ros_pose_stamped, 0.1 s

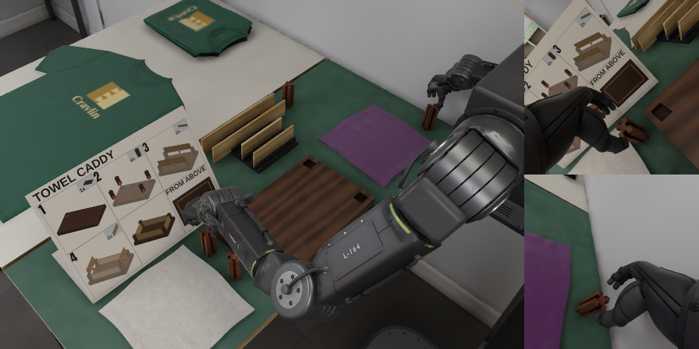R 419 -501 110, 0 0 -100, 76 -65 0, 50, tips 13 8 105, 20 70 106, 5 70 105, -8 34 56, -18 33 50. L 557 281 110, 0 0 -100, -100 8 0, 50, tips 13 -8 105, 20 -70 106, 5 -71 105, -8 -34 56, -18 -33 50. Base. Camera -56 718 1106, 47 -48 -74, -71 -70 0
right_pose: {position: {x: 0.4195, y: -0.5014, z: 0.1103}, orientation: {x: 0.909, y: 0.416, z: -0.001, w: 0.000}}
right_gripper: {position: 0.0497}
right_thumb: {thumb_x: 0.0128, thumb_y: 0.0081, thumb_z: 0.1045}
right_index: {index_x: 0.0198, index_y: 0.0704, index_z: 0.1056}
right_middle: {middle_x: 0.0052, middle_y: 0.0703, middle_z: 0.1051}
right_ring: {ring_x: -0.0085, ring_y: 0.0336, ring_z: 0.0557}
right_little: {little_x: -0.0181, little_y: 0.0327, little_z: 0.0502}
left_pose: {position: {x: 0.5570, y: 0.2806, z: 0.1102}, orientation: {x: -0.680, y: 0.733, z: 0.001, w: 0.000}}
left_gripper: {position: 0.0496}
left_thumb: {thumb_x: 0.0127, thumb_y: -0.0083, thumb_z: 0.1045}
left_index: {index_x: 0.0198, index_y: -0.0704, index_z: 0.1056}
left_middle: {middle_x: 0.0052, middle_y: -0.0707, middle_z: 0.1048}
left_ring: {ring_x: -0.0085, ring_y: -0.0336, ring_z: 0.0555}
left_little: {little_x: -0.0180, little_y: -0.0327, little_z: 0.0502}
base: {forward: 0.0000, left: 0.0000, turn_left: 0.000}

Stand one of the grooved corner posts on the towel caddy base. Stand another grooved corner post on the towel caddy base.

right_pose: {position: {x: 0.4190, y: -0.5018, z: 0.1045}, orientation: {x: 0.909, y: 0.416, z: -0.001, w: 0.000}}
right_gripper: {position: 0.0498}
right_thumb: {thumb_x: 0.0129, thumb_y: 0.0079, thumb_z: 0.1045}
right_index: {index_x: 0.0197, index_y: 0.0701, index_z: 0.1056}
right_middle: {middle_x: 0.0052, middle_y: 0.0702, middle_z: 0.1051}
right_ring: {ring_x: -0.0085, ring_y: 0.0337, ring_z: 0.0550}
right_little: {little_x: -0.0182, little_y: 0.0326, little_z: 0.0495}
left_pose: {position: {x: 0.5558, y: 0.2810, z: 0.1036}, orientation: {x: -0.680, y: 0.733, z: 0.001, w: 0.000}}
left_gripper: {position: 0.0498}
left_thumb: {thumb_x: 0.0128, thumb_y: -0.0082, thumb_z: 0.1045}
left_index: {index_x: 0.0197, index_y: -0.0701, index_z: 0.1056}
left_middle: {middle_x: 0.0052, middle_y: -0.0700, middle_z: 0.1051}
left_ring: {ring_x: -0.0085, ring_y: -0.0336, ring_z: 0.0556}
left_little: {little_x: -0.0182, little_y: -0.0327, little_z: 0.0495}
base: {forward: 0.0001, left: 0.0000, turn_left: 0.000}
